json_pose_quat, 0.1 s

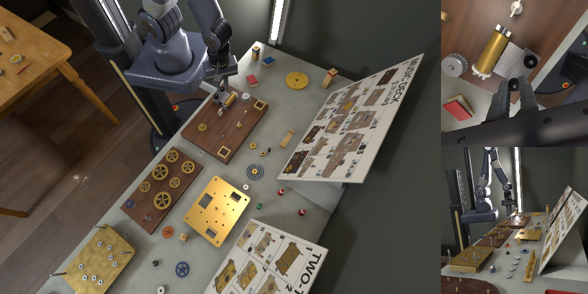R 278 -78 67, 0 -1 -100, -88 -48 1, 16. Base. Camera 470 -598 720, -18 39 -90, 96 27 -8
{"arm": {"position": [0.278, -0.078, 0.067], "rotation": [0.005, 0.860, -0.510, 0.000], "gripper": 0.016}, "base": [0.000, 0.000, 0.000]}

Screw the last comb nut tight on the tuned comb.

{"arm": {"position": [0.281, -0.077, 0.067], "rotation": [-0.001, 0.701, -0.713, 0.004], "gripper": 0.011}}
